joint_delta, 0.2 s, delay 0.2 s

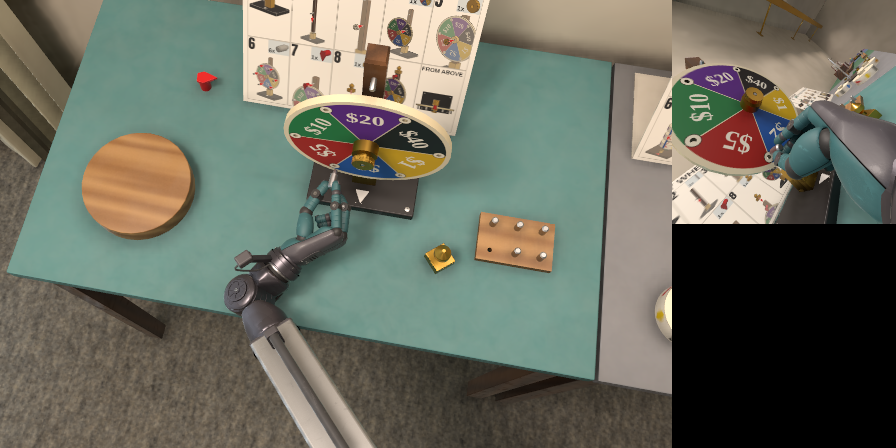R joints -27 67 272 73 87 17, 822 164 127, 95 -28 12, -30 -92 25, 2, tips 15 38 122, 24 59 122, 6 51 122, -8 29 67, -17 31 60. Torso joints 703. Base. Camera 422 194 1131, 32 -3 -95, -11 -99 0

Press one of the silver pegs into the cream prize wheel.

R501503493508475489498t501507498i499496499m500501500r500500498l501500501 B500500500
